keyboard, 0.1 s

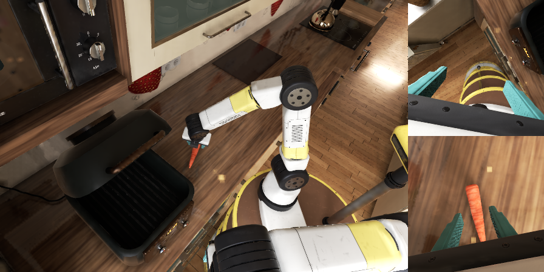R 95 914 677, 9 92 38, 97 0 -23, 51. L 102 592 69, 0 100 0, -10 0 99, 110. Camera 1005, 11 78 62, 99 -14 0

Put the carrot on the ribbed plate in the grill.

R> f7 w2
